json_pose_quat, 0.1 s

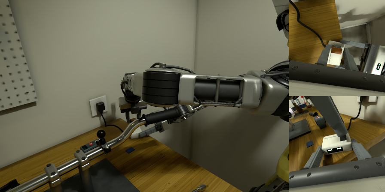R 507 319 920, 41 88 -25, 91 -42 0, 75. L 532 332 967, 28 -13 -95, -42 -91 0, 35. Camera -69 749 1370, 72 -59 -37, -65 -76 -6
{"right": {"position": [0.507, 0.319, 0.920], "rotation": [0.328, -0.667, -0.427, -0.515], "gripper": 0.075}, "left": {"position": [0.532, 0.332, 0.967], "rotation": [0.033, 0.965, -0.213, 0.152], "gripper": 0.035}}

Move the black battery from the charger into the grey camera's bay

{"right": {"position": [0.506, 0.318, 0.920], "rotation": [0.329, -0.668, -0.428, -0.513], "gripper": 0.065}, "left": {"position": [0.531, 0.332, 0.967], "rotation": [0.033, 0.964, -0.213, 0.153]}}
